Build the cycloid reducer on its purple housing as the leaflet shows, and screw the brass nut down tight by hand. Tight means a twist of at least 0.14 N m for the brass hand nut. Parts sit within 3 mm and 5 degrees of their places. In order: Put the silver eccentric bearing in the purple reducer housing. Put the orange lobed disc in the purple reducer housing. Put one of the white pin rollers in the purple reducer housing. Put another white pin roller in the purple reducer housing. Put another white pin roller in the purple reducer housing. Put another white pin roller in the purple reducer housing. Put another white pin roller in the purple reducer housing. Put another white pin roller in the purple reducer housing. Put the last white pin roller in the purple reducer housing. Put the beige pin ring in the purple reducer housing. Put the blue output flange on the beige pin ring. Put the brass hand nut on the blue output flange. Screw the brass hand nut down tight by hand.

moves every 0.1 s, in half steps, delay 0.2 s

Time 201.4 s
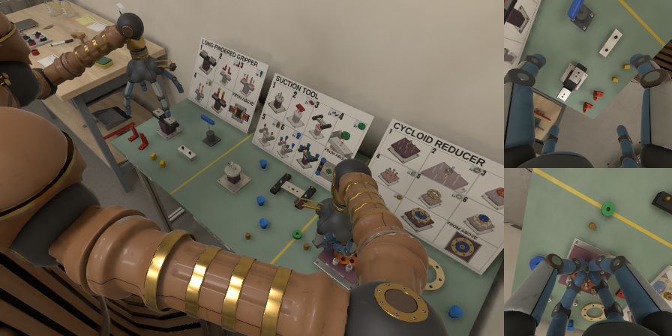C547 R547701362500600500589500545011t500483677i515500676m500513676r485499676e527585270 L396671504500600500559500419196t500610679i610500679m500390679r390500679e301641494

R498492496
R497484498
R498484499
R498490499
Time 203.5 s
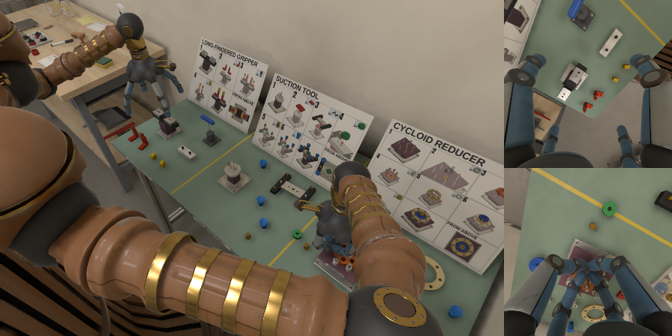C547 R547703361500600500589500545011t500483677i515500676m500513676r485500677e527587269 L396671504500600500559500419196t500610679i610500679m500390679r390500679e301641494

R497508498
R497506498
R498502499
Rt500503498i495500498m500495498r505500498
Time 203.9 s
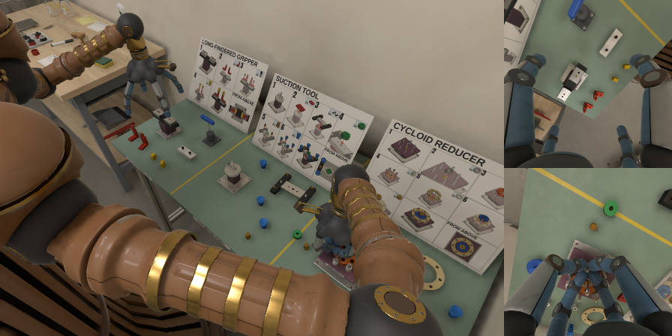C547 R547705361500600500589500545011t500483677i515500676m500513676r485500677e527588270 L396671504500600500559500419196t500610679i610500679m500390679r390500679e301641493

Rt500501500i499500500m500499500r501500500
Rt500499500i501500500m500501500r499500500
Rt500498499i502500499m500501499r498500499
Rt500498499i502500499m500502499
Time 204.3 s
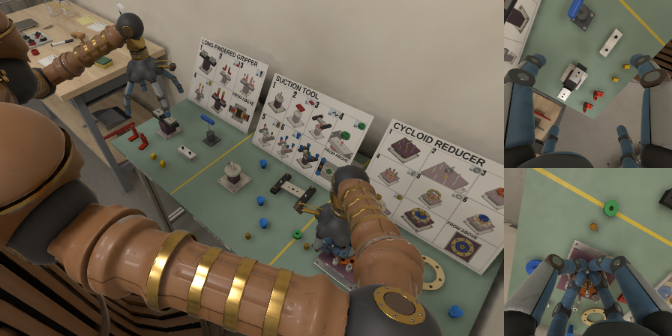C547 R547705361500600500589500545013t500482677i516500677m500514677r484500677e527588270 L396671504500600500559500419196t500610679i610500679m500390679r390500679e300641493

R498498499t500499500
R498496499m500501500
R498494499
Rm500502500r499500500
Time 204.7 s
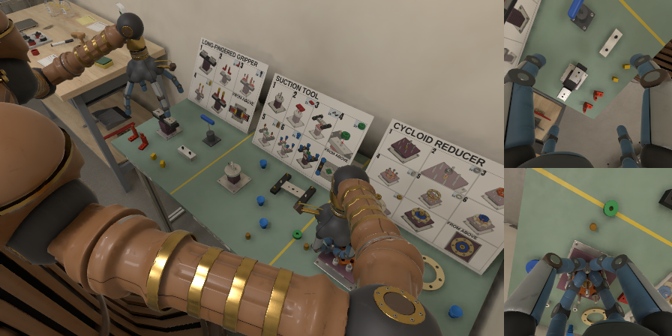C547 R547705361500600500589500545017t500480677i518500676m500516676r482500676e527588270 L396671504500600500559500419196t500610679i610500679m500390679r390500679e301641493

Rt500499501i502500502m500504502r497500502
Rt500498501i504500502m500505502r496500502
Rt500498501m500504502
Rt500498501i503500501m500503501r498500501
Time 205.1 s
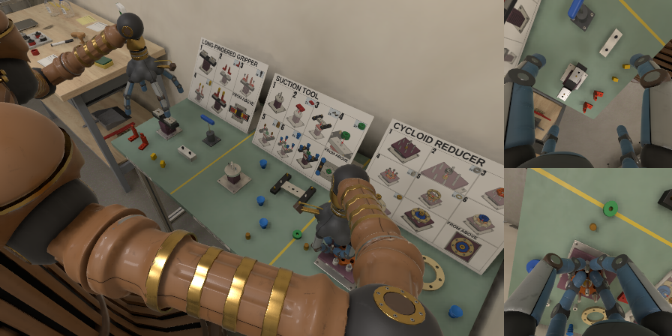C547 R547705361500600500589500545020t500480678i519500677m500519677r480500677e527588270 L396671504500600500559500419196t500610679i610500679m500390679r390500679e301641493

R498490499
R498474499m500502501
R507458493500504500500t500494500i506500500m500507500r494500500
R521444485500510500500t500489500i510500500m500511500r489500500
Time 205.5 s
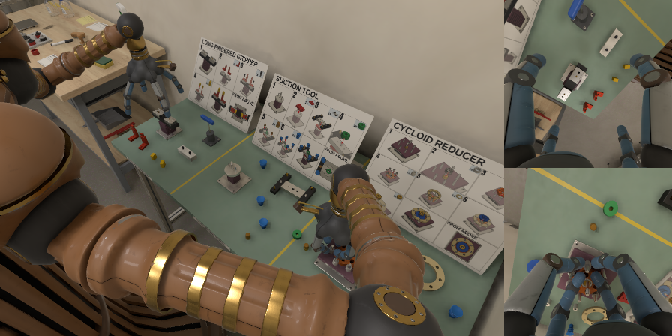C547 R547703361500600500589500545025t500478679i522500678m500522678r478500678e527586269 L396671504500600500559500419196t500610679i610500679m500390679r390500679e301641493

R542448473500520500500t500491500e492470484
R565466461500528500500i506500501e494482488
R578484453500532500500e493498485
R584494449500534500500e495504489
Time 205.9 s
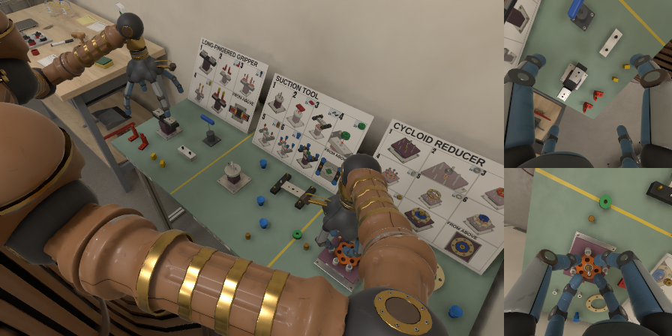C547 R554693357500600500594500535044t500468679i531500678m500532678r469500678e525580265 L396671504500600500559500419196t500610679i610500679m500390679r390500679e301641493

R584500449500534500500e497512493
R582500448500534500500e500514497
R578502450500534500500e500512500
R577504452500534497500
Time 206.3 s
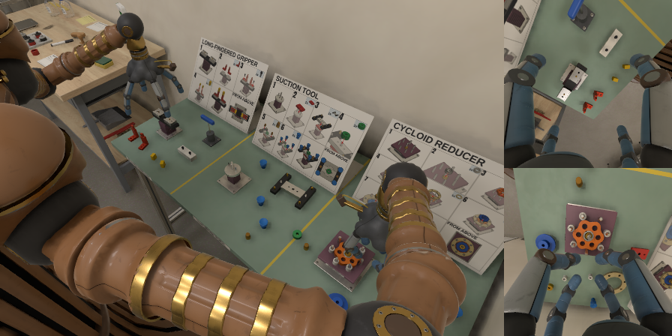C547 R573692346499600500600501509046t500468679i532500679m500533679r467500679e524582263 L396671504500600500559500419196t500610679i610500679m500390679r390500679e301641493

R568512458500528497500
R551528467500522497500
R530536479500514497500
R511530491
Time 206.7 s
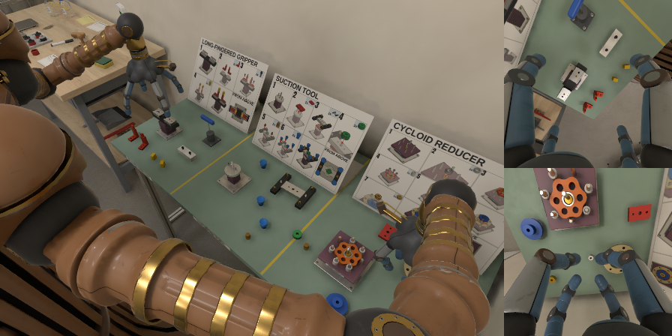C547 R589694336499600501599501486046t500468679i532500679m500533679r467500679e524587263 L396670504500600500559500419196t500610679i610500679m500390679r390500679e301641493

R500518497e506510512
R496506499498500499500
R497498500
hold
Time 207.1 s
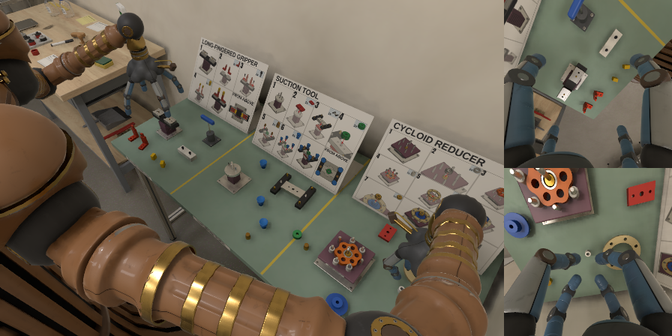C547 R592700334499600500598501482046t500468679i532500679m500533679r467500679e525590265 L396670504500600500559500419196t500610679i610500679m500390679r390500679e300641493

hold
hold
R497514500t500502500i497500500m500498500r502500500
R497534500t500505500i495500500m500496500r504500500
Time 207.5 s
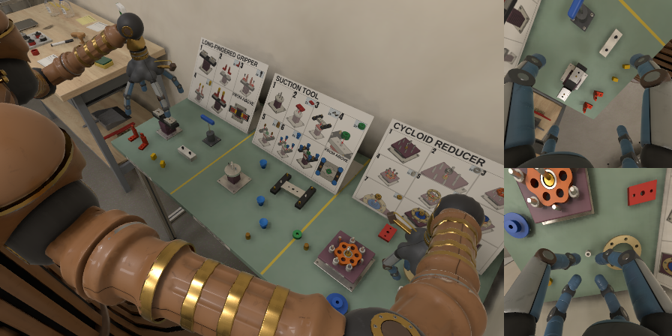C547 R592700335500600500598500481046t500468679i532500679m500533679r467500679e525590265 L396671504500600500559500419196t500610679i610500679m500390679r390500679e301641493

R500552500i494500500m500496500r504500500
R500560500501500498500t500505500i494500500m500495500r504500500e504540515
R498554499t500505500m500495500r504500500e504532515
R498542499m500495500r504500500e504528515
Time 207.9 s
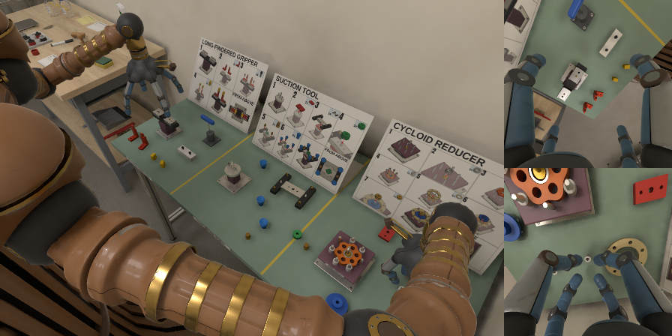C547 R592711335500600500598500482037t500473679i527500679m500529679r471500679e525597267 L396671504500600500559500419196t500610679i610500679m500390679r390500679e301641493

R497530498t500501500i497500499m500498500r502500500e502522511
R497520500t500504498i492500497m500494497r506500497
Rt500501499i498500499m500499499r501500499
R498500499t500500501i502500501m500500501r501500501
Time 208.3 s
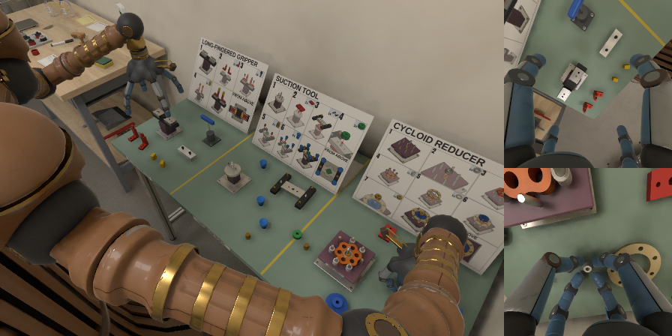C547 R592719335500600500598500481028t500477678i522500678m500524678r475500678e525601268 L396670504500600500559500419196t500610679i610500679m500390679r390500679e300641493

Rt500500502i500500502m500501502
Rt500503501i497500501m500497501r503500501
Rt500505500i495500500m500495500r505500500
Rt500506500i494500500m500494500r505500500
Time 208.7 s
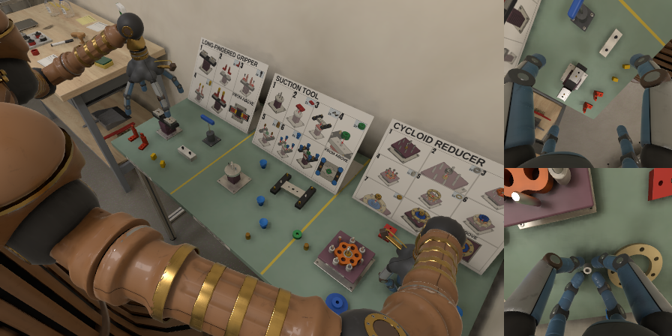C547 R592719335500600500598500481026t500478679i521500679m500523679r476500679e525602268 L396671504500600500559500419196t500610679i610500679m500390679r390500679e300641493

Rt500506500i494500500m500494500r505500500
Rt500506500i494500500m500494500r506500500
Rt500506499i493500499m500494499r506500499
Rt500502499i497500499m500497499r502500499
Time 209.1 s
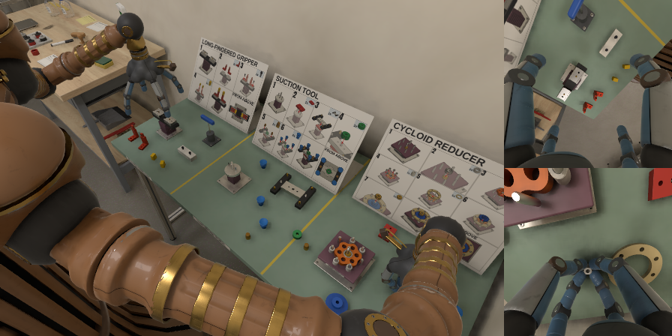C547 R592719335500600500598500481013t500485680i515500680m500517680r482500679e525602268 L396671504500600500559500419196t500610679i610500679m500390679r390500679e300641493

Rt500506496i492500495m500492495r507500496
Rt500509494i486500491m500486491r513500492
Rt500511493i483500490m500483490r516500491
Ri484500491
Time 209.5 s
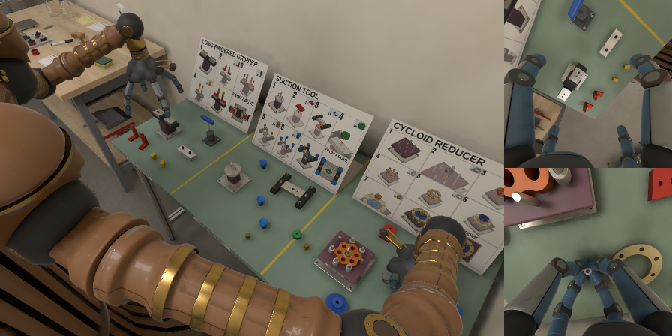C547 R592719335500600500598500481011t500486679i514500679m500516679r483500679e525602268 L396671504500600500559500419196t500610679i610500679m500390679r390500679e300641493

Rm500484491
hold
hold
R497488500
R497476500
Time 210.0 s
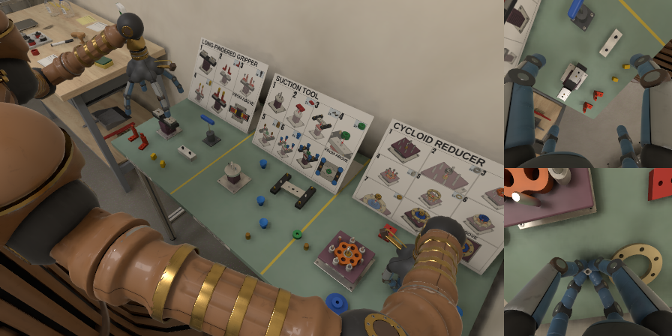C547 R592719335500600500598500481010t500486679i513500679m500516679r484500679e525602268 L396671504500600500559500419196t500610679i610500679m500390679r390500679e300641493

R498462499
R496450499
R488436506
R481424513500502500500e500452493
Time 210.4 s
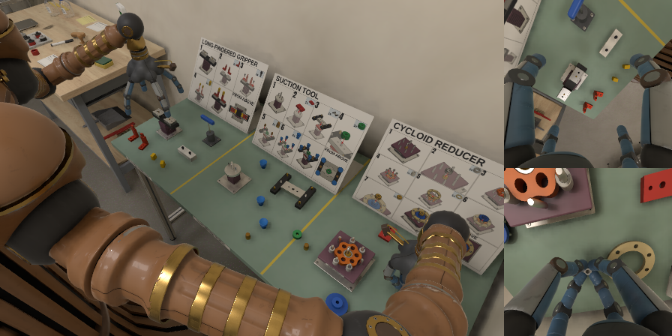C547 R591712335500600500598500481010t500486679i513500679m500516679r484500679e525597266 L396671504500600500559500419196t500610679i610500679m500390679r390500679e300641493

R462424529499508502500
R446434545500512503500
R435452556502514501500e505468511
R427472561499514502500e508472520
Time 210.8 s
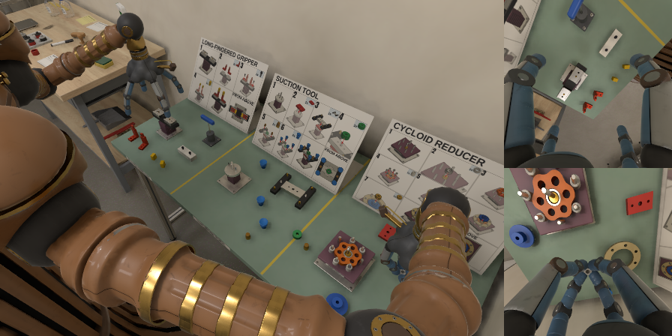C547 R584696341500600500597500476010t500486679i513500679m500516679r484500679e524587264 L396670504500600500559500419196t500610679i610500679m500390679r390500679e301641494

R423488563499512502500e510484524
R425496562500512503500e512496528
R432500557500512503500e512496531
R438504549502510501500
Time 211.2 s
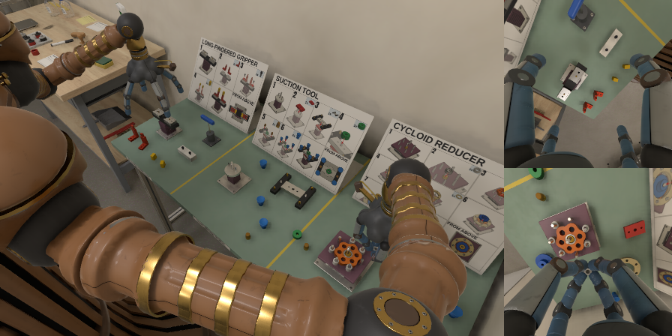C547 R568692355500600500594500467010t500486679i513500679m500516679r484500679e526582268 L396670504500600500559500419196t500610679i610500679m500390679r390500679e301641494

R447504543502508501500
R455508534500508500500
R467514525
R477516518502502501500e508510520
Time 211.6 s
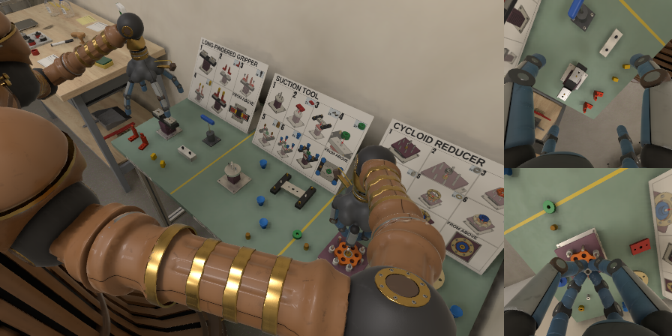C547 R556694365500600500591500460010t500486679i513500679m500516679r484500679e528582273 L396671504500600500559500419196t500610679i610500679m500390679r390500679e301641494

R486514509
R493512503
hold
hold
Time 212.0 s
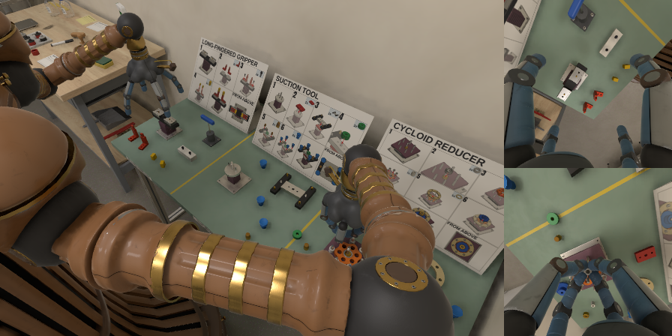C547 R553697368500600500591500459010t500486679i513500679m500516679r484500679e529584275 L396671504500600500559500419196t500610679i610500679m500390679r390500679e301641494

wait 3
R498500499
R498504499500502500500t500510495i484499490m501484491
R499506502
R499504502
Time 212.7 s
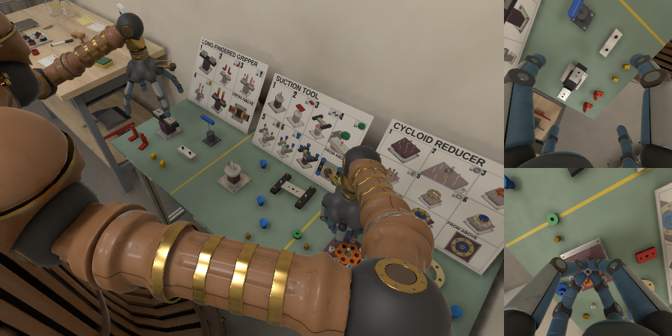C547 R553698368500600500591500459010t500486679i513500679m500516679r484500679e529584276 L396671504500600500559500419196t500610679i610500679m500390679r390500679e301641494

R500504500498500499500
R500506497
R498508499
R498510499
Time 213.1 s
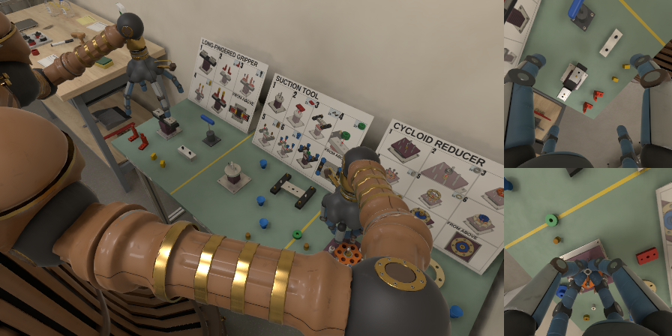C547 R553699369500600500591500458010t500486679i513500679m500516679r484500679e529585277 L396671504500600500559500419196t500610679i610500679m500390679r390500679e301641494

R500508497
R500508497
R498510499
R497510500
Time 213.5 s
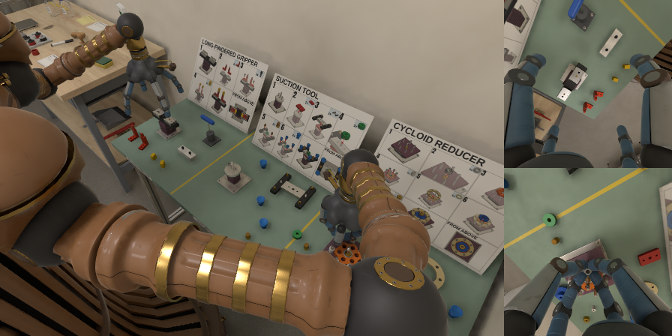C547 R553701368500600500591500458010t500486679i513500679m500516679r484500679e529587277 L396671504500600500559500419196t500610679i610500679m500390679r390500679e301641494

R497508500
R497508500
R498508499
R498508499
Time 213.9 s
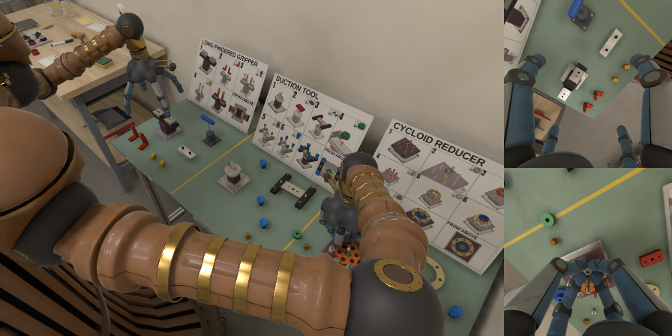C547 R553704368500600499591500458010t500486679i513500679m500516679r484500679e530588277 L396671504500600500559500419196t500610679i610500679m500390679r390500679e301641494

R498506499
hold
Rt500505497i492500496m501492496r508500496
Rt500501500i499500500m500500501r501500500
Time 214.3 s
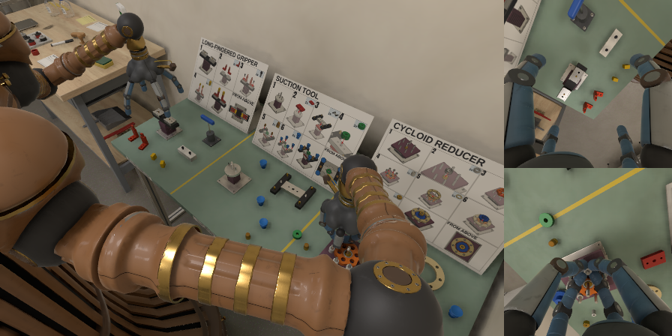C547 R553705368500600500591500458010t500486679i513500679m500516679r484500679e530589277 L396671504500600500559500419196t500610679i610500679m500390679r390500679e301641494

Rt500499500i501500500m500501500r499500500
Rt500498500i501500500m500502500r498500500
Rt500498499i502500499m500502499r498500499
Rt500497499i503500499m500503499r497500499
Rt500493500i508500500m500507500r493500500
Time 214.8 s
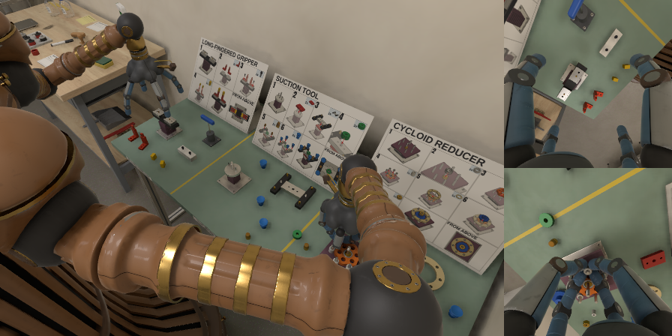C547 R553705369500600500591500458015t500484679i515500679m500518679r481500679e530589277 L396671504500600500559500419196t500610679i610500679m500390679r390500679e301642494

Ri507500500m500508500r493500500
Rm500506500
Rm501505501r496499501
R498498499m502504502r497498501
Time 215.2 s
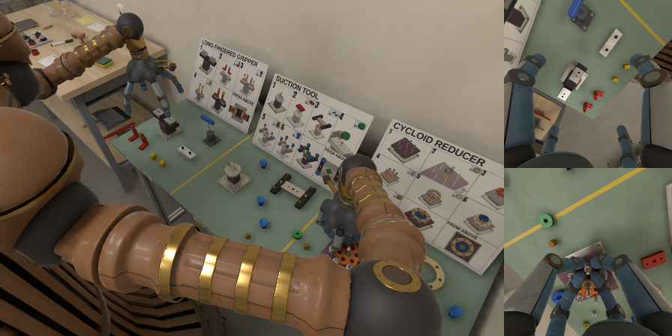C547 R553705369500600500591500458026t500477679i522500679m499523677r476502678e530589277 L396671504500600500559500419196t500610679i610500679m500390679r390500679e301641494

R498496499r497498502
Rr497497502
Rm502503502
hold
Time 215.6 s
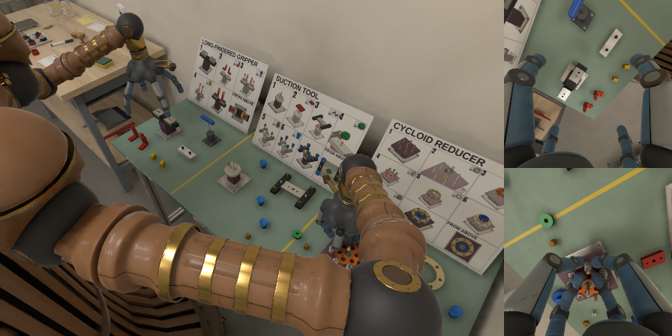C547 R553705369500600500591500458028t500477679i523500679m499524679r475501679e530589277 L396671504500600500559500419196t500610679i610500679m500390679r390500679e301641494

Rm503503502r498497501
Rr498496501
R498490499
R500474497m503502501e500482503
R506458485t500494499i506500500m502508500r491497500e495472489
R516448465t500490500i510500500m499509499r490501500e489468470 Le503496502
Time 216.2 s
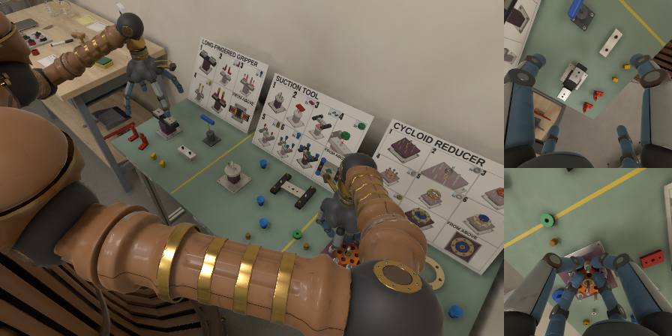C547 R553702368500600500591500458030t500477679i523500679m502526680r474498680e529587277 L396671504500600500559500419196t500610679i610500679m500390679r390500679e301642494

R527452438m498506499r494502499e483472455
R535466417r499502499e477478444
R542482404500500503500m499500500r501501500e473488441
R546490402r501501500e472496443
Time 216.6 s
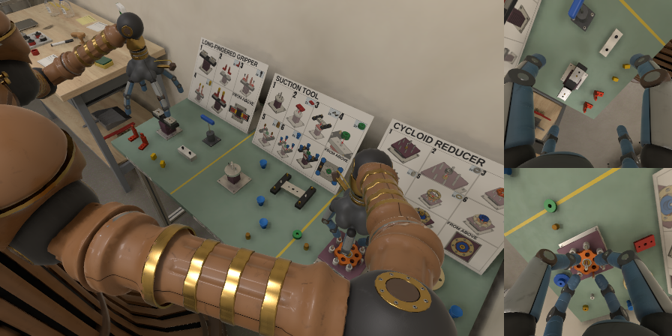C547 R559693356500600500591500458047t500467679i532500679m500533679r466499679e525580267 L396671504500600500559500419196t500610679i610500679m500390679r390500679e301641494

R546498405e475502450
R544502406e474506451
R545504404e476508458
R542508404e475508460
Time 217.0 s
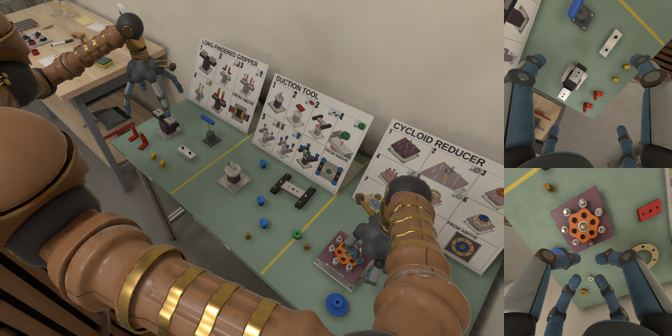C547 R569692335499600500591501458047t500467679i533500679m500533679r467500679e519580254 L396670504500600500559500419196t500610679i610500679m500390679r390500679e301641494

R538514417e483512473
R530526435e490522483
R519532457e496522492
R506530482
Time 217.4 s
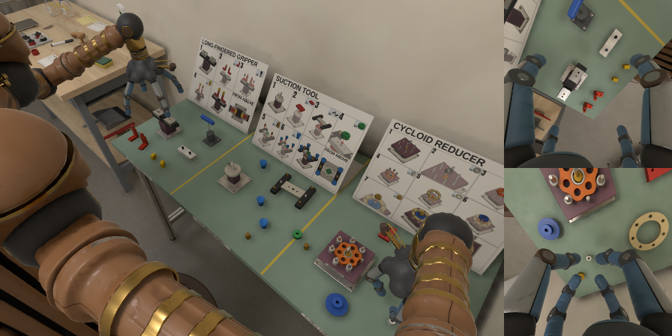C547 R578696317499600500591501458047t500467679i533500679m500533679r467500679e514583246 L396670504500600500559500419196t500610679i610500679m500390679r390500679e301641494

R500520497
R499506502
R497500500501500498500
hold
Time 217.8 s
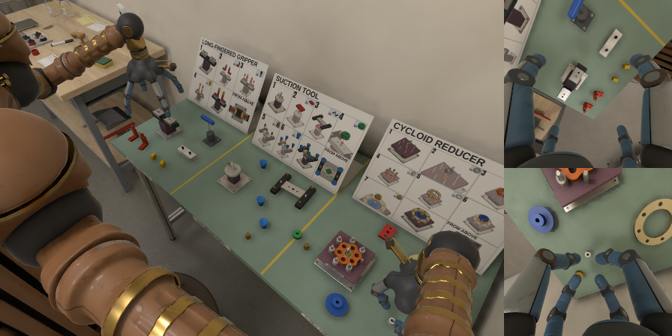C547 R579701314499600500591501458047t500467679i533500679m500533679r467500679e514586246 L396670504500600500559500419196t500610679i610500679m500390679r390500679e301641494

hold
hold
R498514499t500503500i498500500m500497500r503500500
R498532499t500506500i495500500m500495500r505500500
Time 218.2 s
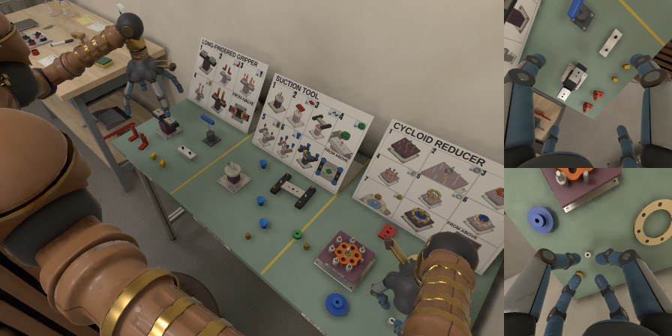C547 R579701315499600501591501458047t500467679i533500679m500533679r467500679e514586246 L396670504500600500559500419196t500610679i610500679m500390679r390500679e301641494

R496550499498500499500m500495500r505500500e511532515
R496558499t500506500i495500500m500494500r505500500e509534514
R498554499i495500500m500494500r505500500e508536513
R498542499t500503498i496500498m500496498r504500498e506528512
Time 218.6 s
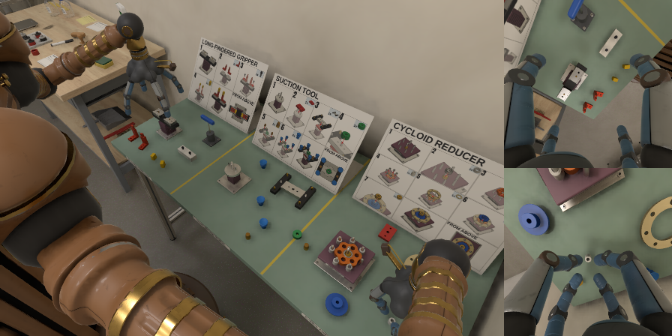C547 R579711314500600500591500458035t500474679i528500679m500528679r472500679e515592247 L396671504500600500559500419196t500610679i610500679m500390679r390500679e301641494

R498528499t500506497i491500496m500491496r509500496
R496520499t500501500i499500500m500499500r501500500
R497508500t500499502
Rt500497502
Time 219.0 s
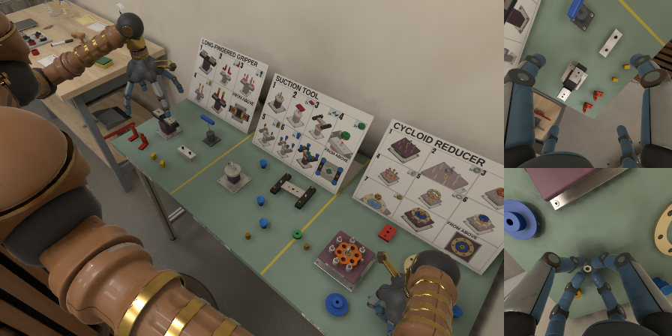C547 R579719314500600500591500458022t500479677i521500677m500521677r479500677e516597249 L396671504500600500559500419196t500610679i610500679m500390679r390500679e301641494

Ri501500501
Rt500503500i499500501m500498501r502500501
Rt500506499i496500500m500496500r504500500
Rt500506500i495500500m500495500r505500500
Rt500505500i495500500m500494500r506500500
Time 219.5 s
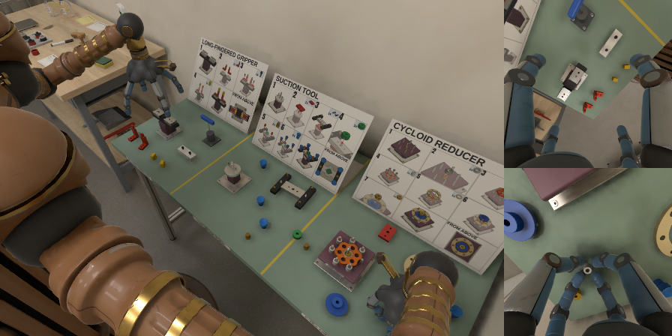C547 R579719314500600500591500458025t500478679i523500679m500523679r477500679e516597249 L396671504500600500559500419196t500610679i610500679m500390679r390500679e301641494

Rt500505500i495500500m500495500r505500500
Rt500505500i495500500m500494500r505500500
Rt500501500i494500500m500498500r506500500
Ri494500500m500499499r501500500
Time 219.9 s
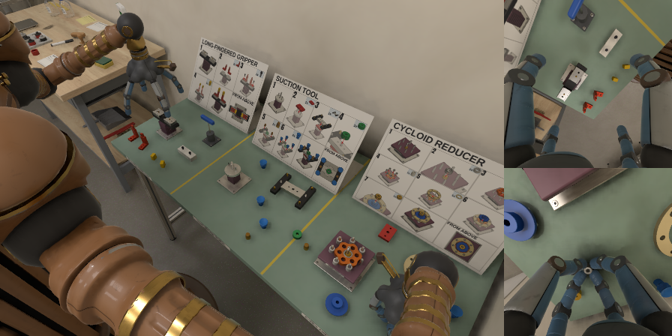C547 R579719314500600500591500458013t500484679i517500679m500517680r483500679e516597249 L396670504500600500559500419196t500610679i610500679m500390679r390500679e301641494

Rt500505497i495500497m500493496r505500496
Rt500509495i490500493m500487493r511500493
Rt500511494i488500491m500484491r515500491
Rt500508496i490500494m500487494r512500494
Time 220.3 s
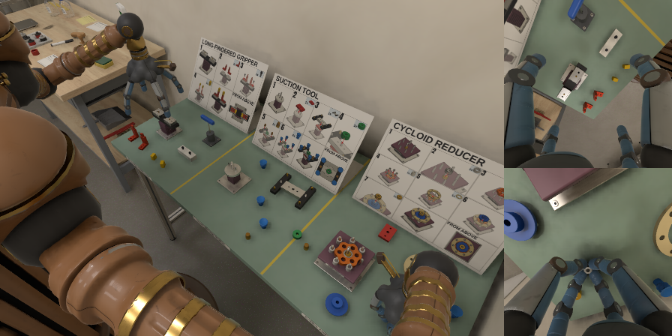C547 R579719314500600500591500458012t500485679i515500680m500516680r484500679e516597249 L396671504500600500559500419196t500610679i610500679m500390679r390500679e301641494

hold
hold
R498488499
R498474499
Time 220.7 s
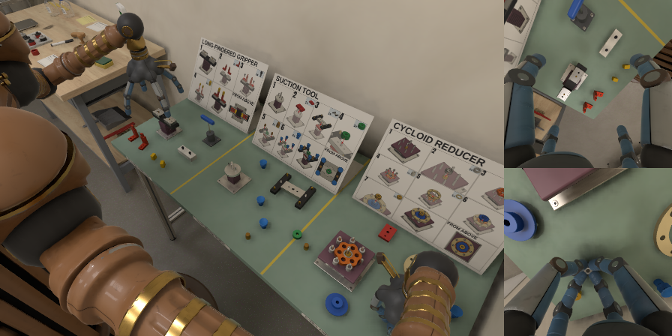C547 R579719314500600500591500458011t500486679i515500679m500516680r484500679e516597249 L396670504500600500559500419196t500610679i610500679m500390679r390500679e301641494

R497456500
R496442502500498500500e501464498
R495434506500488500500e501458498
R492432514500474500500e500462500
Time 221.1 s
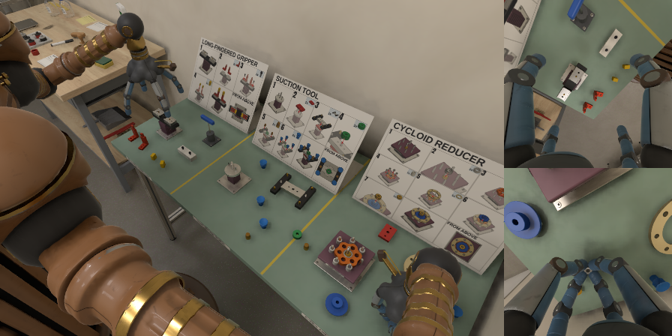C547 R579712315500600500591500458011t500486679i515500679m500516680r484500679e515592247 L396670504500600500559500419196t500610679i610500679m500390679r390500679e301641494

R489440522500452500500t500510495i488500494m500485492r514500493e502468504
R489452529500434500500t500511494i487499492m500484490r515500491e508472513
R484464535499426502500i486499492m500483490r516500491
R482470542500426503500
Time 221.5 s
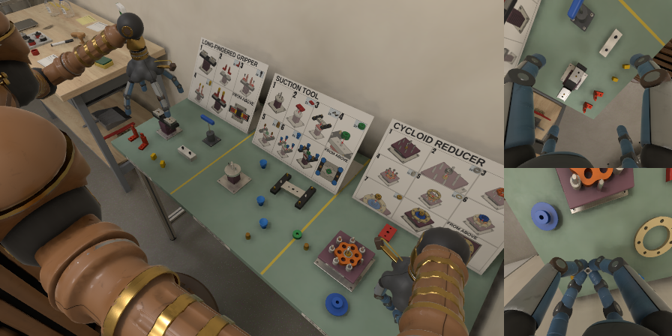C547 R577699318501600500599499485010t500486679i515500679m500516680r485500679e515583247 L396671504500600500559500419196t500610679i610500679m500390679r390500679e301641494

R479480546502426501500i486500492e512496518
R479486546500426500500e514492522
R478492548500426500500e517500527
R479496549500426500500e517506527
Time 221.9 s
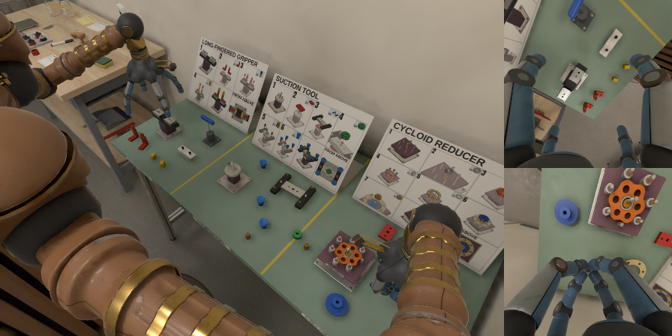C547 R573693328500600500591500542010t500486679i515500678m500515679r485500679e517581251 L396671504500600500559500419196t500610679i610500679m500390679r390500679e301641494

R479500549500426500500e519510531
R479502549502426501500e518508530
R479504546502426501500e518506533
R479506546500428500500
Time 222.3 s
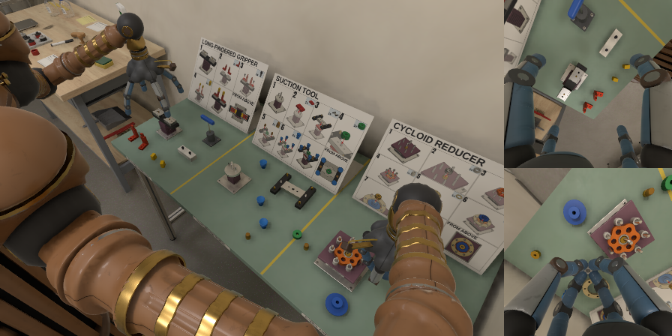C547 R569693339500600500553500585010t500486679i515500678m500515679r485500679e520582256 L396670504500600500559500419196t500610679i610500679m500390679r390500679e301641494

R482510539500440500500
R485514531501454498500
R491514516501476498500
R495512504500492500500
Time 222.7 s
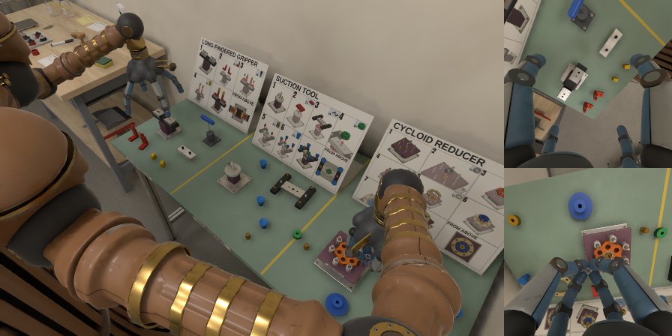C547 R565695349499600500505500600010t500486679i515500678m500515679r485500679e523585262 L396671504500600500559500419196t500610679i610500679m500390679r390500679e301641494

R498508499
R498502499
hold
hold
